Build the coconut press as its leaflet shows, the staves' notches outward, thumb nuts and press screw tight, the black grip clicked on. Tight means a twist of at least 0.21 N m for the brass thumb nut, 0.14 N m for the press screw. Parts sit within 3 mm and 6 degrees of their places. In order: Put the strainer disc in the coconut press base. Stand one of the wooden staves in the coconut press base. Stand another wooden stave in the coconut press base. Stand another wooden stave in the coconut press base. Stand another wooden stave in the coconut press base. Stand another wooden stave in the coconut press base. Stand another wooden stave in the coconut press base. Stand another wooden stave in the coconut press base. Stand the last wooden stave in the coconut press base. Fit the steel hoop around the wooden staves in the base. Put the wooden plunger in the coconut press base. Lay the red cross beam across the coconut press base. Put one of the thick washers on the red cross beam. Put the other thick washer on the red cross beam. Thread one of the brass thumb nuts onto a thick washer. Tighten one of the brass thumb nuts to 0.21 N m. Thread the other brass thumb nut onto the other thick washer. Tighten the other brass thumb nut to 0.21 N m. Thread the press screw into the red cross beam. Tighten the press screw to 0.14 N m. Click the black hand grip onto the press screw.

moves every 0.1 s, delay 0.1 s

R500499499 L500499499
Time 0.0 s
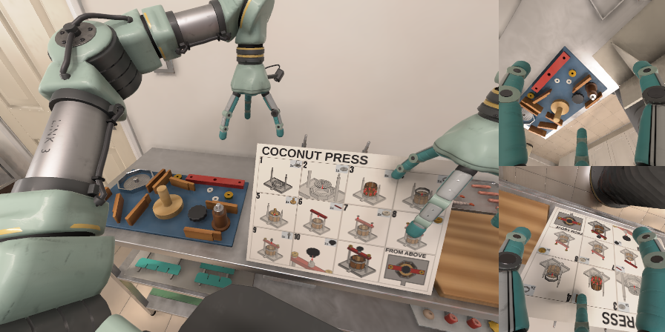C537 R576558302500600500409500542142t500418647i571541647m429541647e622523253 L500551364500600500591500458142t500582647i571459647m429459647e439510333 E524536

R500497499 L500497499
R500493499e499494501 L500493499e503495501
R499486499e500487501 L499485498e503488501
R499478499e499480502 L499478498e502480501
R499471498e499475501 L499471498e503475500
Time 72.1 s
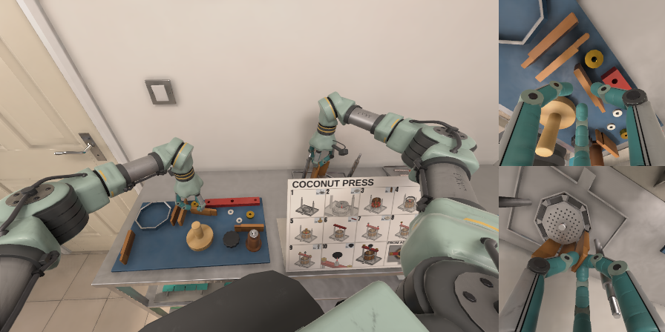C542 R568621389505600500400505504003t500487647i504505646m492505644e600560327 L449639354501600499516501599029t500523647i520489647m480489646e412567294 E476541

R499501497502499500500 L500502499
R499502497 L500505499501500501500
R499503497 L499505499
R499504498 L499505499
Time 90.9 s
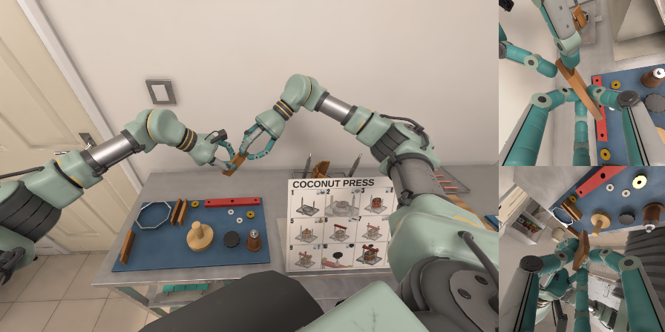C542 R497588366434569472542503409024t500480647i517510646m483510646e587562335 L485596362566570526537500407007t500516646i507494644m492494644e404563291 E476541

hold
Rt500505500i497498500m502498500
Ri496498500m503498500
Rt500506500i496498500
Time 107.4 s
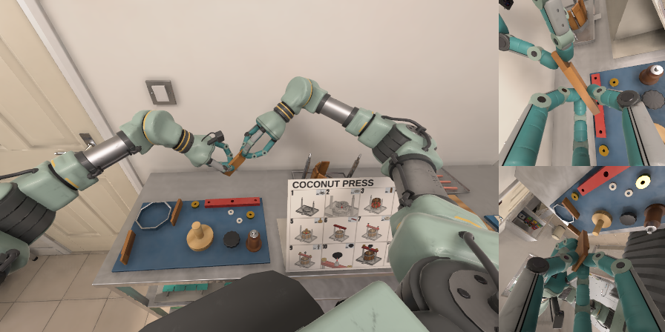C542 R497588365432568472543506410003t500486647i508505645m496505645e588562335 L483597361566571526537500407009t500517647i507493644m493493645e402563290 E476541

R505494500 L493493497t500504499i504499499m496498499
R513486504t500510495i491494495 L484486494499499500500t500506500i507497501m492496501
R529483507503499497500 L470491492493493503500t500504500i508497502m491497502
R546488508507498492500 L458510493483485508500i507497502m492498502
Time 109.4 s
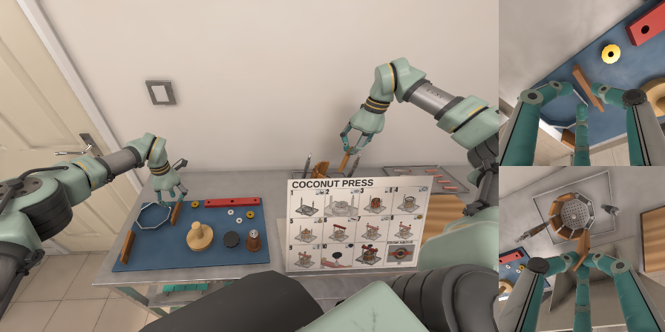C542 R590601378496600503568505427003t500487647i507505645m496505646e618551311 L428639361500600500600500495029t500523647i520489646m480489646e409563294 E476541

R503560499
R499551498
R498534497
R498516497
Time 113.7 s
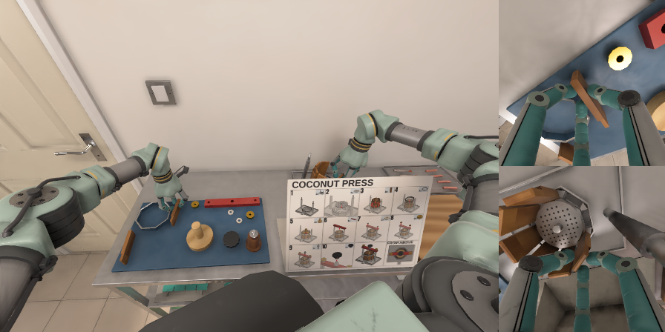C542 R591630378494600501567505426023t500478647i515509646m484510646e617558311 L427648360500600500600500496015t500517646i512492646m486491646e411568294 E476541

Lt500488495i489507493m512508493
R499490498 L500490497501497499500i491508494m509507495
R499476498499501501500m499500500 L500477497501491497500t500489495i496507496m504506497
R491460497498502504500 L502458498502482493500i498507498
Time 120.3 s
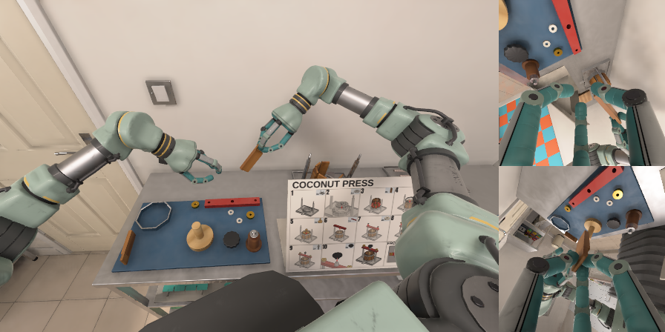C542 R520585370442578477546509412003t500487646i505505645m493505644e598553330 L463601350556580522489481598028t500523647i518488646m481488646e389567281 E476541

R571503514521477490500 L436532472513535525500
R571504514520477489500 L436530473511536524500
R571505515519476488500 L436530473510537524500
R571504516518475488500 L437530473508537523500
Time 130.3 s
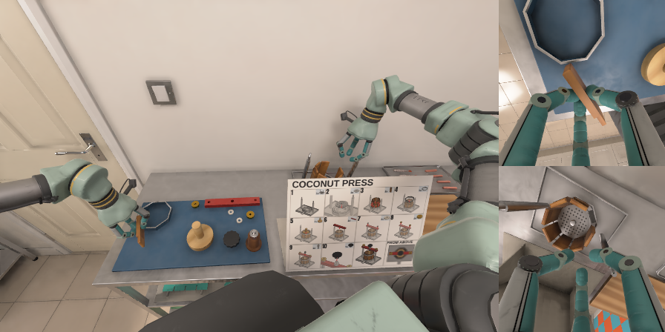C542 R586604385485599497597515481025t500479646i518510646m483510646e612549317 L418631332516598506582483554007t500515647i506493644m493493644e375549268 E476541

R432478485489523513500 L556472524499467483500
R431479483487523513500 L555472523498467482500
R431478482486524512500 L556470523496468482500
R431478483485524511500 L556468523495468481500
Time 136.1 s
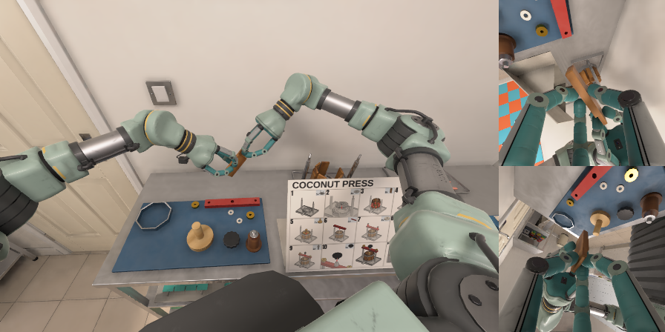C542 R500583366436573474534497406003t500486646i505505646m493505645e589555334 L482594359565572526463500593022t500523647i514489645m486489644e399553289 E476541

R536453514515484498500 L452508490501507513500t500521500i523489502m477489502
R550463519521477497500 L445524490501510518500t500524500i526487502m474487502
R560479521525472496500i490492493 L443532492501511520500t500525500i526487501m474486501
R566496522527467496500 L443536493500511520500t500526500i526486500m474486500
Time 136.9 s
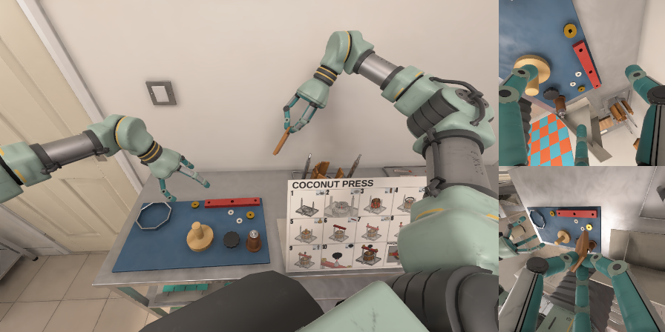C542 R542575381460590483587531461003t500486646i505504646m493505645e596540329 L442616355534593513492489599137t500577646i567461647m434461647e392549284 E476541

R566506521522460492500 L442536493497513519500
R565507521520459491500 L441535493496513519500t500501500
R565507521518458490500 L442535493496513518500
R564509521516458489500 L443535493495513518500
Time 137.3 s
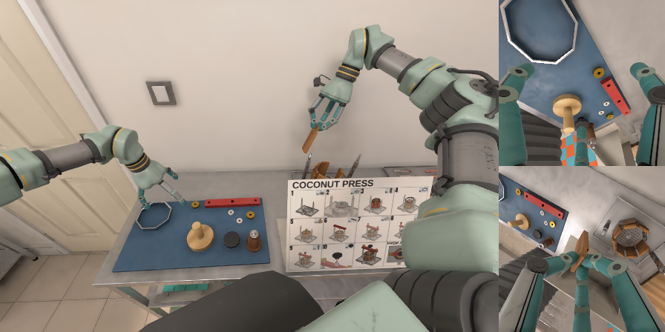C542 R563578388474596489596527506003t500486646i505504646m493505645e597535327 L424628353516598506508492599139t500578646i567461647m433461646e392551284 E476541

R563512520514458489500 L447535494495513517500
R561523519512460489500 L461534495496509513500
R556535517510463490500 L477531496498506508500
R543550513507472491500 L491521497
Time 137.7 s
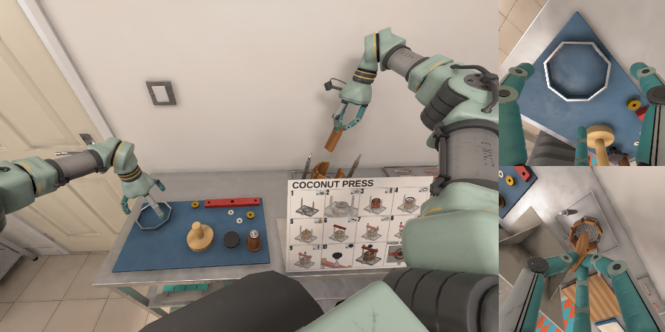C542 R586585396490599495584511554003t500486646i505504646m493505645e596536328 L409640352501600500521500598139t500578646i567461647m433461646e395556286 E476541

R528561507504481494500
R513569501502490496500
R504570497
R499561496 L500499497
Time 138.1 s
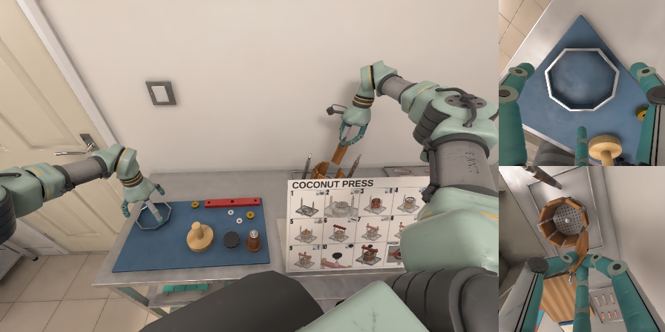C542 R593612398497600497573505568003t500486646i505504646m493505645e598547328 L408643352500600500522500598139t500578646i567461647m433461646e395558286 E476541

R498548496
R498528497
R498512497
hold
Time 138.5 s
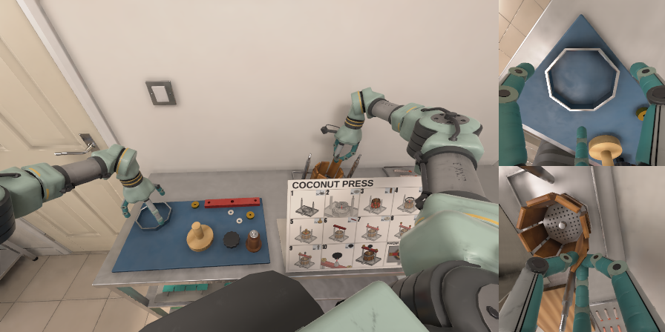C542 R593622397497600497574504568003t500486646i505504646m493505645e599553328 L408643352500600500522500598139t500578646i567461647m433461646e395558286 E476541

hold
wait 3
R500499499 L500500499
R500500500499500498500 L499502499
R500502501 L499504499
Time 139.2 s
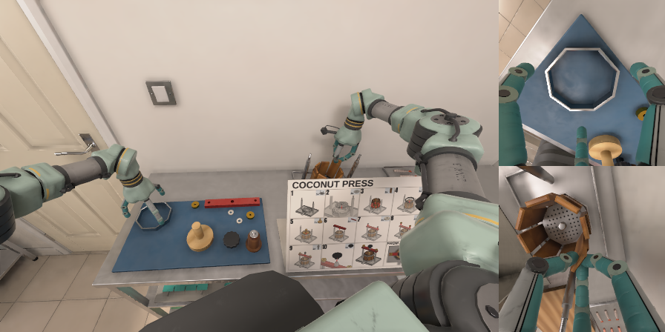C542 R593622398497600497574504568003t500486646i505504646m493505645e599553329 L408643352500600500521500598139t500578646i567461647m433461646e395558286 E476541

R499504500499500498500 L499505500
R500506499 L500505500
R500506498 L501505499
R499505498 L501505498
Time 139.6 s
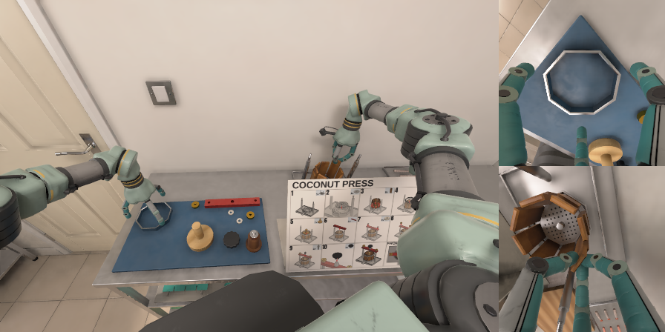C542 R593624398499600496574504568003t500486646i505504646m493505645e597554330 L408645352500600500521500598139t500578646i567461647m433461646e396560287 E476541

R499505498 L500506498
R499505498 L499506498
R499505497 L499506498
R499505497 L499505498
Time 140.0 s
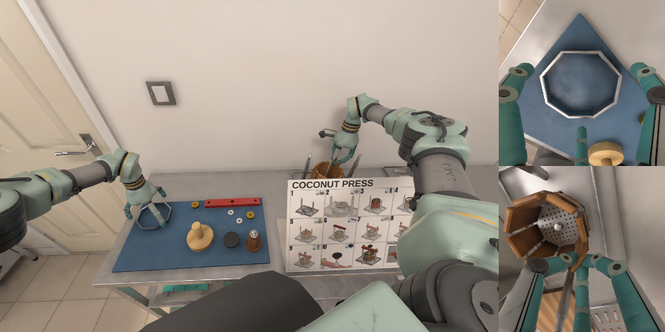C542 R593627399499600496574504568003t500486646i505504646m493505645e596556330 L408648352500600500521500598139t500578646i567461647m433461646e397562287 E476541

R499505497 L500506498
R499505497 L500506498
R499505498 L500506498
R499503498 L499505498
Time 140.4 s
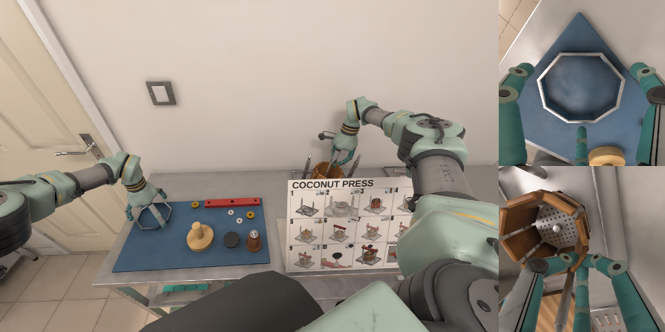C542 R593629398499600496574504568003t500486646i505504646m493505645e596557330 L408650352500600500522500598139t500578646i567461647m433461646e398564287 E476541

R499501498 L499505498
L500504498
hold
hold
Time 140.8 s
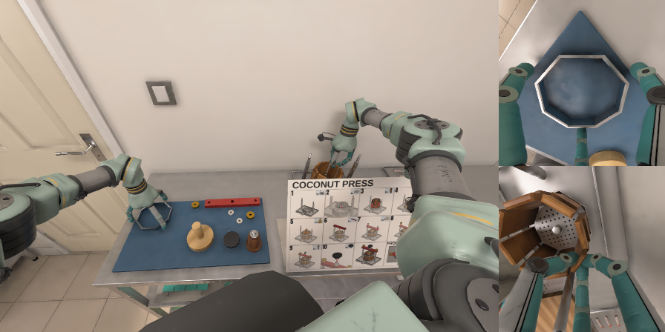C542 R593630399499600496574504568003t500486646i505504646m493505645e596557331 L408652353500600500521500598139t500578646i567461647m433461646e398565288 E476541

hold
hold
Lt500491500i493504500m507504500
Lt500487500i490506500m511506500
Lt500489500i491506500m510506500
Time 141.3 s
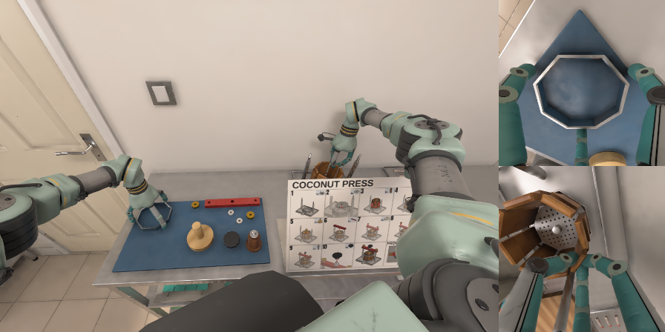C542 R593630399499600496574504568003t500486646i505504646m493505645e596557331 L408652353500600500521500598124t500570647i561465647m440465647e398565288 E476541

Lt500501501i498501501m502501501
Lt500496502i490506502m510506502
Lt500487502i480511502m520512502
Lt500483501i476514501m524514501
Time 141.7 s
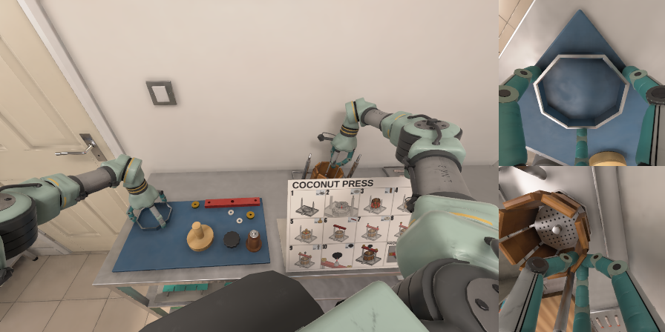C542 R593630399499600496574504568003t500486646i505504646m493505645e596557331 L408652353500600500521500598117t500567648i558467648m442467647e398565288 E476541

Lm524513501
Li477512501
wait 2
R500499498t500505498i495496497m505497497 L499485498
Rt500501500i499500500m501500500 L498469497500501500500
R500498498t500499500i501501500m499501500 L495448496
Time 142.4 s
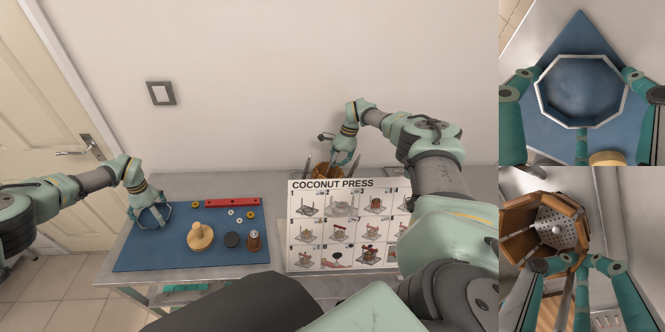C542 R593630398499600496574504568005t500485647i506505647m493506646e596557331 L408647352500600500522500598117t500566648i558467648m442467647e397562287 E476541

R500496497t500497500i502501500m498501500 L491434492500502499500
R500483497t500496499i503501499m497501499 L485427488500503499500
R498468497500501500500t500493500i510505500m493503500 L479425483500503500500
R490450497499505501500t500495500m492504501 L474429480500504500500
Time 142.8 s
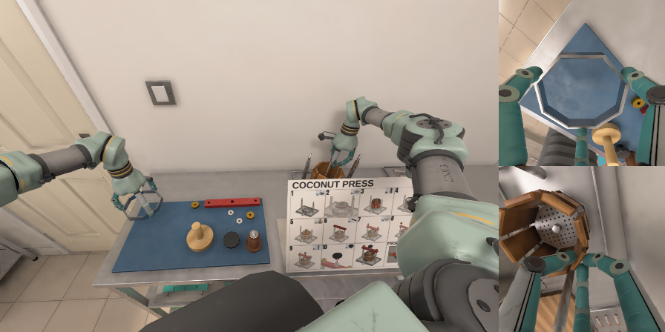C542 R593624398498600496574504567017t500479646i512508646m488508645e596555330 L402623349500600501525499597117t500566648i558467648m442467647e390546282 E476541

R480441496499510501500t500499500 L469433479499504500500
R465444494498518502500i504501500m496502501 L465437478499504500500
R452453491497524504500i502500500 L464440478499504500500
R440468489495530505500 L468447479500503500500i476511501
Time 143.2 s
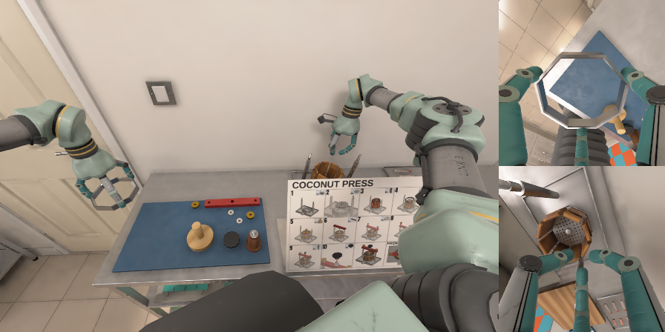C542 R583608398495600495585507553024t500479646i517510646m483510646e596546330 L392604343500600500529500596117t500566648i558467648m442467647e384532273 E476541

R435477487494533505500 L474458483500503500500
R431484486493535505500 L484474489
R431485485492535505500 L492487494
R430486484492535505500
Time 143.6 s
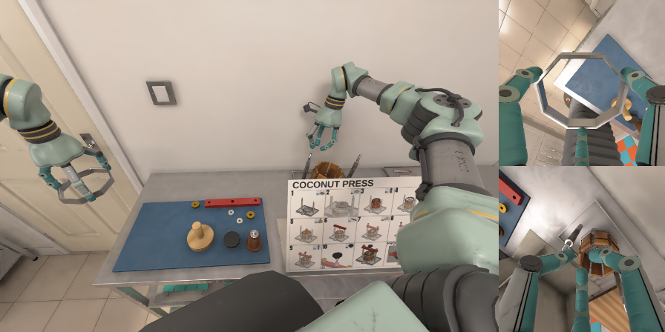C542 R560601394486599491598515514024t500479646i517510646m483510646e593544332 L385593339500600500532500595117t500566648i558467648m442467647e381526268 E476541

R431486483491535504500
R429485483490535504500
R429485484489534504500
R429485485489534504500
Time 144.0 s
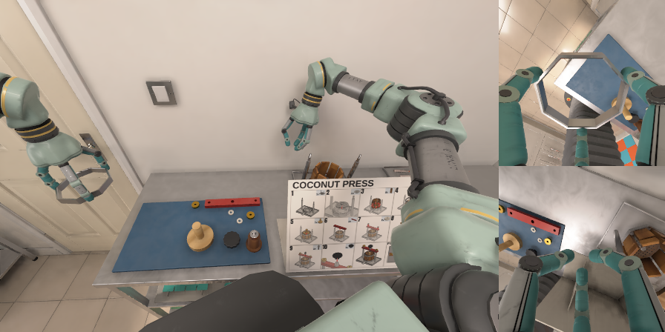C542 R535596389477597487594519472024t500479646i517510646m483510646e586545336 L385593339500600500532500595117t500566648i558467648m442467647e381526268 E476541

R430485486488534503500
R431485486487534503500
R431485486486534502500
R431485485486533502500
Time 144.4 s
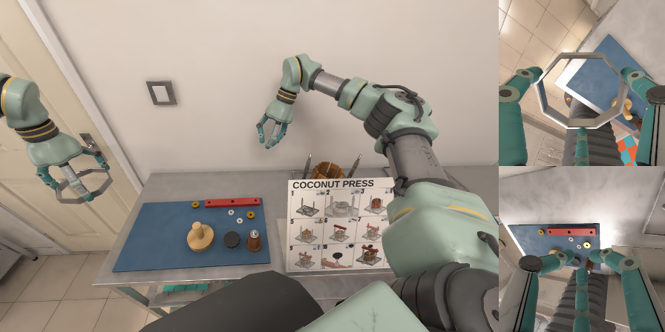C542 R507591384467593484571513431024t500479646i517510646m483510646e575546340 L385593339500600500532500595117t500566648i558467648m442467647e382526268 E476541

R431484485485533502500
R432485485484532502500
R433487486483532502500
R433488486482532501500 L501498498
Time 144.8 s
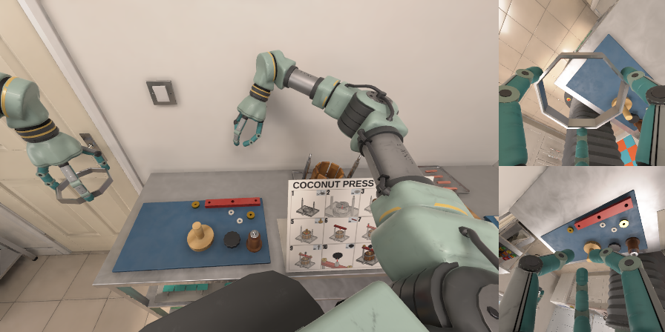C542 R483586380458589480539498408024t500479646i517510646m483510646e561547344 L385593339500600500532500595117t500566648i558467648m442467647e382526268 E476541

R433488486482531501500
R434491485482530500500 Li476510501m525513501
R437496485483528500500
R449506487486522500500
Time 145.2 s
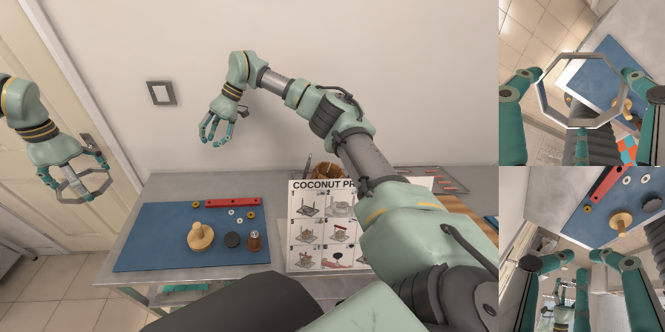C542 R463584376452585478509480403024t500479646i517510646m483510646e545549345 L385593339500600500532500595117t500566648i557467648m442467647e382526268 E476541

R463513489491514501500
R481513493
R493506496
R500501498500501500500
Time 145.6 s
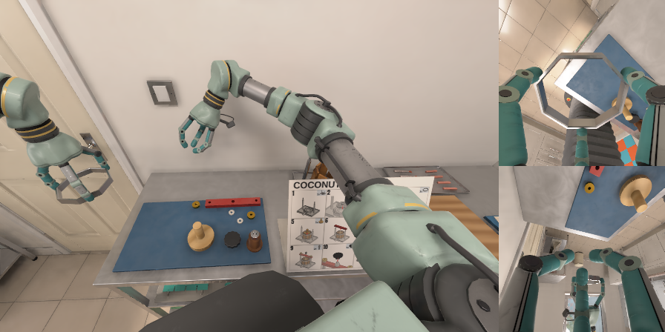C542 R453588374449583477497472404024t500479646i517510646m483510646e539553345 L386593339500600500532500595117t500566648i557467648m442466647e382526267 E476541

hold
hold
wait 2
R502498498
R503498498 L502498498
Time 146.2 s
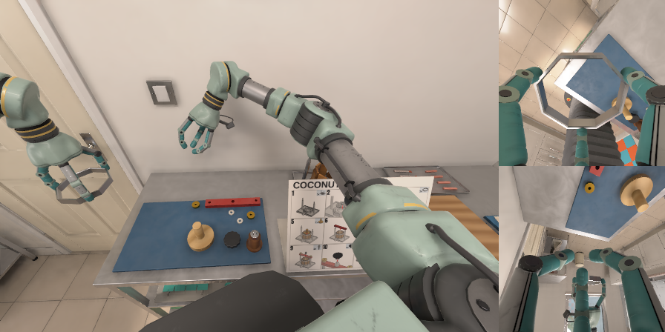C542 R453588374449583477496472404024t500479646i517510646m483510646e539553345 L385593339500600500532500595117t500566648i557467648m442466647e382526268 E476541

Lm526512501
hold
R502499498
hold
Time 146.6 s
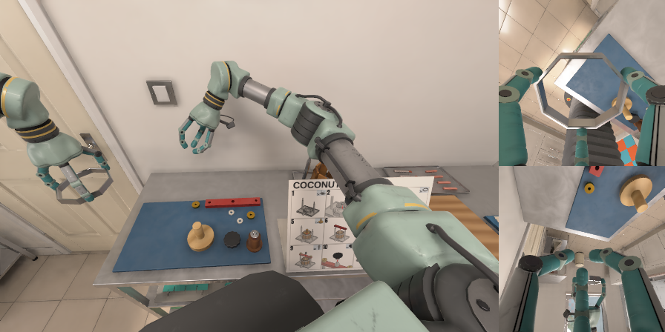C542 R453588374449583477496472404024t500479646i517510646m483510646e539553345 L386593339500600500532500595117t500566648i557467648m442466647e382526267 E476541

hold
B499497496
B496488484
L503498499500500500500 B491476467
B485464451
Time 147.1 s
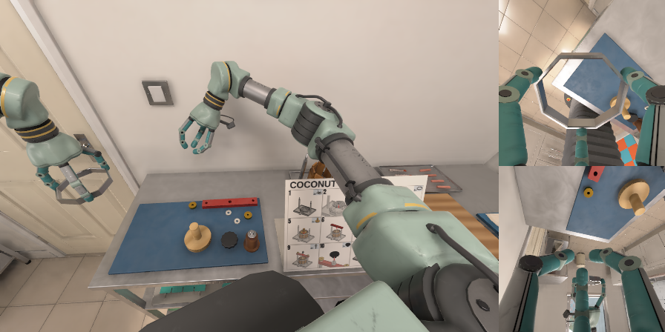C542 R454588374450583478496472404024t500479646i517510646m483510646e544553346 L387594339501600500532499595117t500566648i558467648m442466647e386526268 E476541

B481454439
B478448431
B477446428
L498498496 B478448430
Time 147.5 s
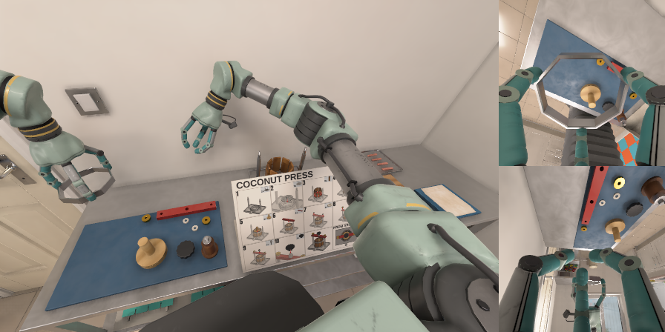C542 R454588373448583477496471404024t500479646i517510646m483510646e540553344 L387592338500600500532500595117t500566648i558467648m442466647e381525266 E476541

B481455438
B485464450
B490476466
Lt499486501i475510501 B496488483
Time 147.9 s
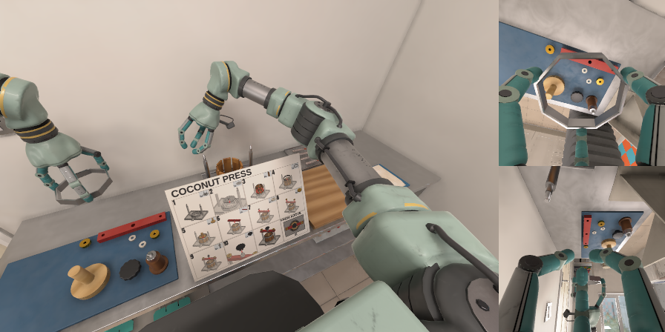C542 R452588373448582477497472404024t500479646i517510646m483510646e536553345 L384592338499600500532500595117t500566648i558467648m442466647e379526267 E476541

B501491488
B506483479
B510470462
B513458446
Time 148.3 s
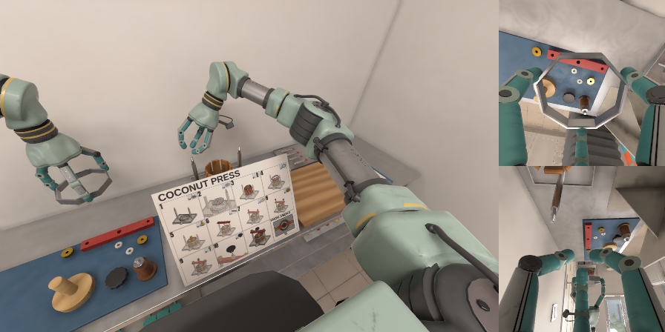C541 R454588375450584478496472404024t500479646i517510646m483510646e543553348 L386594340501600501532499595117t500566648i557466648m442466647e386526271 E476541

B514449434
B515444429
B515444429
B515448434
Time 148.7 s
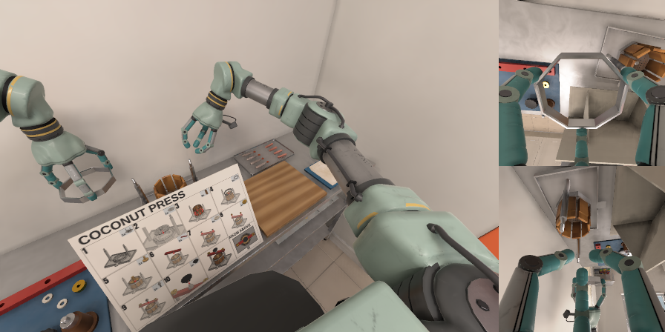C542 R454589374448582477496471404024t500479646i517510646m483510646e539553343 L386593338499600499532501595117t500566648i557466648m442466647e381525266 E476541

B512457444
B509468458
B505482475
hold
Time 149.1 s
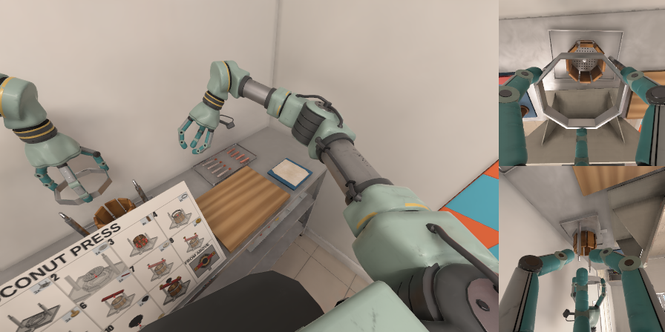C542 R452588373448582477497471404024t500479646i517510646m483510646e536553343 L384592337499600500532500595117t500566648i557466648m442466647e379526265 E476541

hold
hold
hold
hold
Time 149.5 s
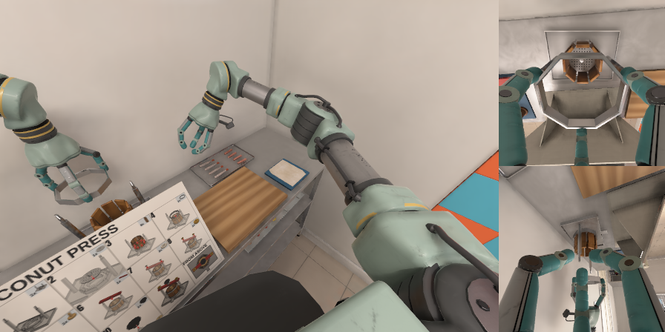C542 R453588374449583478496472404024t500479646i517510646m483510646e541553346 L386593339500600500532500595117t500566648i557466648m442466647e383526268 E476541

hold
hold
hold
hold
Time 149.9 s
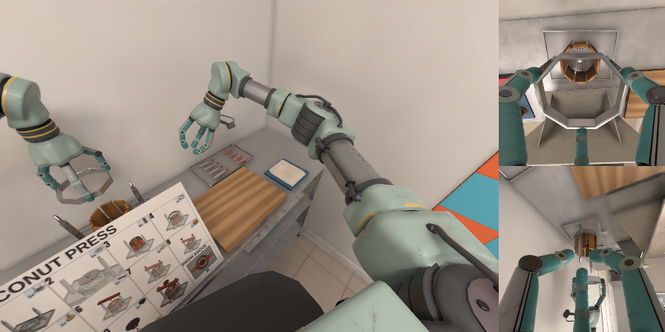C542 R453588374449583477496471404024t500479646i517510646m483510646e539553345 L386593339500600500532500595117t500566648i557466648m442466647e381526267 E476541

R499498497
hold
hold
E506499
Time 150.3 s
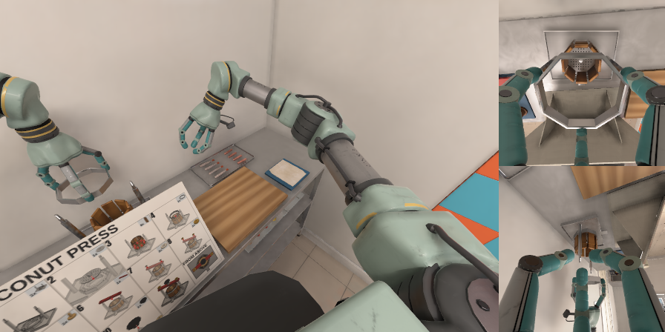C542 R453588374449583477496472404024t500479646i517510646m483510646e539553345 L386593339500600500532500595117t500566648i557466648m442466647e382526268 E476541

E527499
E560498
Lt499486501i475509501m527512501 E595498
E622497
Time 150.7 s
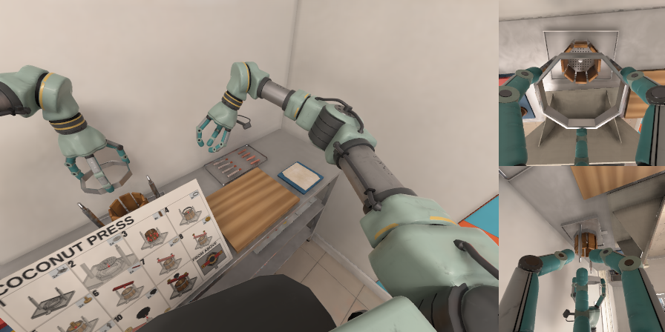C541 R481588380445583487479472407024t500479646i517510646m483510646e560553335 L408593358500600500549500587117t500566648i557466648m442466647e391526288 E487541

E635497
E631497
E611497
E577498
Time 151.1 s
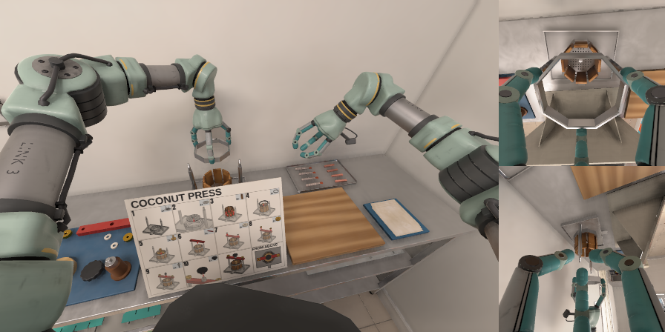C541 R566588364448583519431472434024t500479646i517510646m483510646e608553284 L493593386500600500589500546117t500566648i557466648m442466647e441526338 E520540

hold
hold
hold
hold
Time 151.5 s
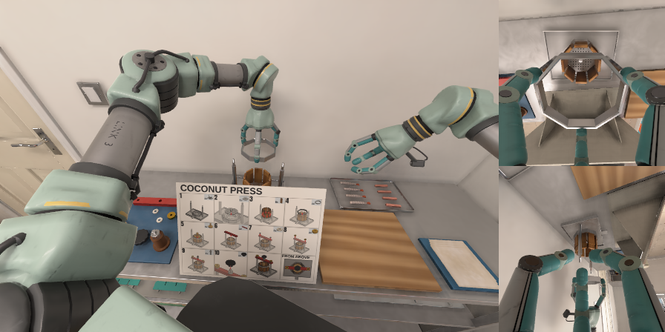C541 R580588357450583525424472441024t500479646i517510646m483510646e613553272 L509593386500600500593500537117t500566648i557466648m442466647e452526343 E526540

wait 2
Rt500499500i502501500m498501500 L500499498
Rt500490500i509505500m491505500 L499508498
Rt500482500i516509500m484509500 L499519498t499486501i476510501m528512501
Rt500477500i521512500m479512500 L498534498t499486501
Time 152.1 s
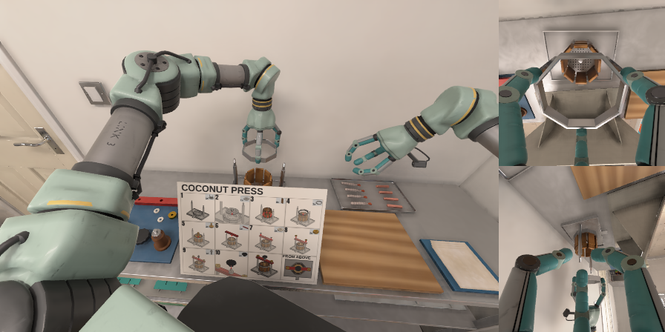C541 R580588357450583525424472441043t500470647i525515646m475515646e613553272 L509596386500600500593500537117t500566648i557466648m442466647e452528343 E526540

Rt500475500i523513500m477513500 L498544499t499486501
Rt500474500i524513500m476513500 L498551499t499487501
Rt500475500i524514500m476514500 L498552499t499487501
Rt500484500i517510500 L499544498t499487501
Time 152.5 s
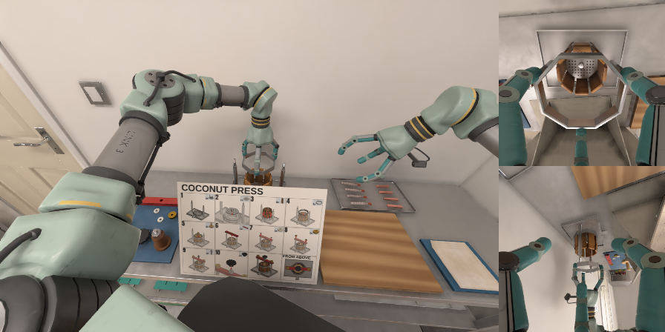C541 R580588357450583525424472441117t500433647i557533647m442533647e613553272 L509616386500600500593500537117t500566648i558466648m442465647e452538346 E526540

Rt500490499 L499532497t499487501
L500517497t499487501
Rt500498500 Lt499487501
Lt499487501
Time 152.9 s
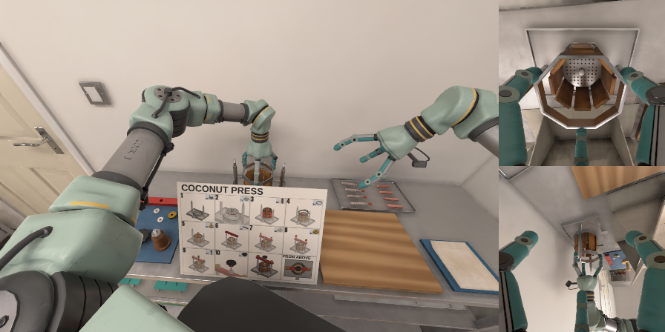C541 R580588357450583525424472441129t500427646i563536647m438536647e613553272 L509623386500600500593500537117t500566648i557466648m442465647e452543347 E526540

Rm499500500 Lt499487501
Lt499487501
Lt499487501
Lt499487501
Lt499487501
L500497498t499487501
Lt499487501
Lt499487501
Lt499487501
Lt499487501
Lt499487501
L500498499t499487501
L501498500t499487501
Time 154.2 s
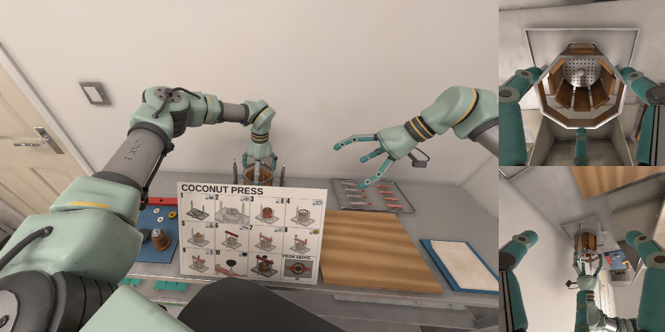C541 R580588357450583525424472441129t500427647i563536647m437536647e613553272 L509622386500600500593500537117t500566648i557466648m442465647e452543347 E526540

L501499500t499487501
L500502500t499487501
L500504499t499487501
L499505499t499487501
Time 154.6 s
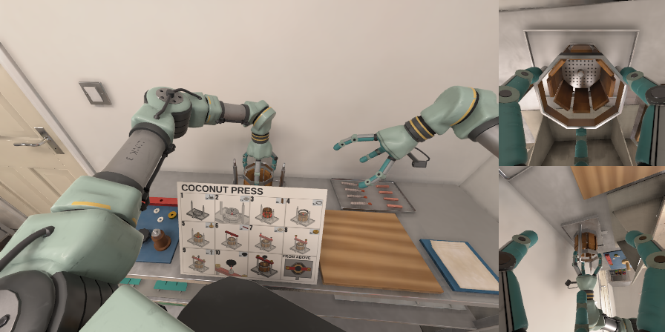C541 R580588357450583525424472441129t500427647i563536647m437536647e613553272 L509624386500600500593500537117t500566648i558466648m442465647e453544347 E526540

L499505499t499487501m528513500
L499505498t499487501
L499506498t499487501
L499506498t499487501
